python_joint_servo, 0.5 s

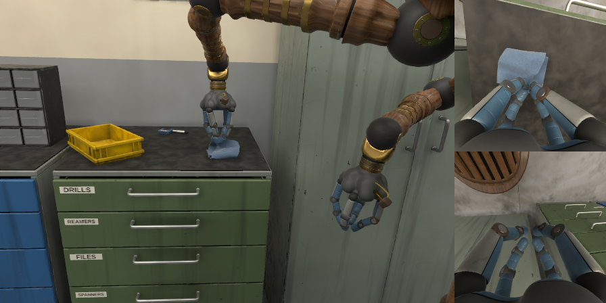R joints -10 70 -110 118 52 -83 90, 271 229 867, 13 12 -98, 70 70 18, 20, tips 0 -20 179, 20 0 179, 0 20 179, -19 0 179. L joints 67 103 -118 84 110 -72 -25, 634 597 1013, -14 -2 -99, -82 57 10, 6, tips 0 4 181, 11 -5 181, -1 -21 176, -16 -6 181. Torso joints 404. Camera -518 647 1344, 95 -7 -31, -6 -100 3
right.servo_j([-0.172, 1.223, -1.918, 2.062, 0.915, -1.448, 1.563])
right.gripper.move(0.020)
right.move_thumb(0.000, -0.020, 0.179)
right.move_index(0.020, 0.000, 0.179)
right.move_middle(0.000, 0.020, 0.179)
right.move_ring(-0.019, 0.000, 0.179)
left.servo_j([1.163, 1.797, -2.054, 1.474, 1.914, -1.255, -0.434])
left.gripper.move(0.006)
left.move_thumb(0.000, 0.004, 0.181)
left.move_index(0.011, -0.005, 0.181)
left.move_middle(-0.001, -0.021, 0.176)
left.move_ring(-0.016, -0.006, 0.181)
torso.move(0.404)

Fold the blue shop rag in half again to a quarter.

right.gripper.move(0.021)
right.move_ring(-0.020, 0.000, 0.179)
left.servo_j([1.081, 1.735, -2.068, 1.297, 1.938, -1.350, -0.515])
left.gripper.move(0.000)
left.move_thumb(0.000, -0.007, 0.176)
left.move_index(-0.005, 0.000, 0.172)
left.move_middle(0.000, -0.017, 0.174)
left.move_ring(-0.001, 0.000, 0.172)
